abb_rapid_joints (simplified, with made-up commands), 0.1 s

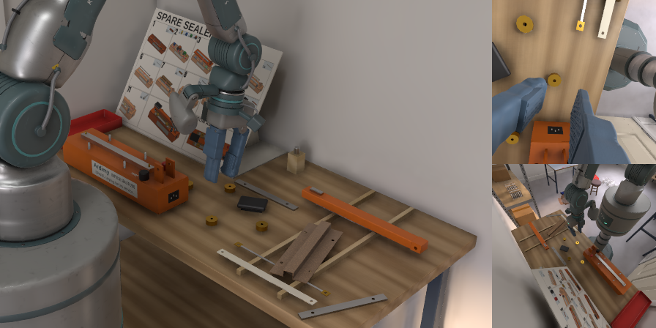R joints -6 34 120 2 36 -87, 446 50 128, -18 0 -98, -98 -4 18, 31. Torso joints 255. Base. Camera -418 -1043 895, 58 67 -47, 77 -64 4
MoveAbsJ [-6.2,34.2,120.0,1.9,35.9,-87.4], v10, fine, tool0;
g_MoveTo 30.7;
Set_torso [255.0];
Set_base [0.0,0.0,0.0];

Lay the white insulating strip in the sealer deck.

MoveAbsJ [-3.1,34.6,119.2,3.9,35.9,-82.2], v150, fine, tool0;
g_MoveTo 27.7;
Set_base [0.0,0.1,0.0];
